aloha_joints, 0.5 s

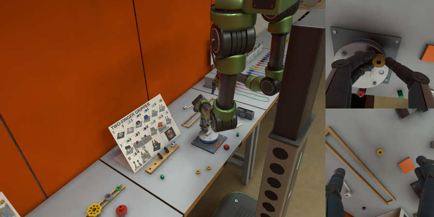R joints 17 -11 98 -11 -49 -163, 438 -346 936, -1 0 -100, -87 50 1, 126, tips 0 -75 145, 12 74 146, -12 74 146. L joints -40 2 75 36 -53 117, 374 -90 874, 0 0 -100, 7 -100 0, 16, tips 0 17 145, 12 -16 147, -12 -17 146. Torso joints 844. Base. Camera -292 983 1883, 57 -60 -56, -76 -64 -10
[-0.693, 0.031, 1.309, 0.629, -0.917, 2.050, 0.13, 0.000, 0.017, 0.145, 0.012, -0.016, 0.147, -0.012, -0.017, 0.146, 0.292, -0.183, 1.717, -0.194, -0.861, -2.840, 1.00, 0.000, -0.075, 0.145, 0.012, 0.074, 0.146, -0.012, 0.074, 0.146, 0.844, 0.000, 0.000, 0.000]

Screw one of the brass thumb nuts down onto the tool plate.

[-0.655, 0.223, 1.068, 0.670, -1.521, 1.196, 0.01, 0.000, 0.009, 0.142, 0.012, -0.009, 0.145, -0.012, -0.011, 0.145, 0.292, -0.183, 1.717, -0.195, -0.862, -2.840, 1.00, 0.000, -0.075, 0.145, 0.012, 0.075, 0.146, -0.012, 0.074, 0.147, 0.844, 0.000, 0.000, 0.000]
